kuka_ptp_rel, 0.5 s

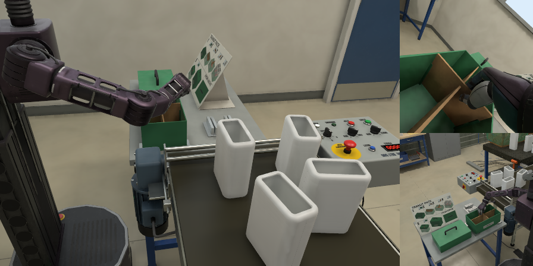R joints 66 15 -79 74 104 -58 -56, 475 106 21, -5 15 -99, -20 97 16, 0, tips 13 34 103, 18 45 106, 4 43 105, -11 39 101, -23 41 91. Torso joints 665. Base. Camera 325 -1007 621, 22 81 -54, 97 -24 3

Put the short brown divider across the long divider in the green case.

PTP_REL {A1 0.02, A2 -0.23, A3 -1.23, A4 -0.74, A5 0.85, A6 1.00, A7 -0.94}
GRIP(9.9)
SET_thumb({thumb_x 2.1, thumb_y -35.5, thumb_z 14.4})
SET_index({index_x 3.5, index_y 33.0, index_z 12.7})
SET_middle({middle_x -0.2, middle_y 12.7, middle_z 1.8})
SET_ring({ring_x -3.0, ring_y 18.1, ring_z 4.8})
SET_little({little_x -0.2, little_y 9.5, little_z -0.3})
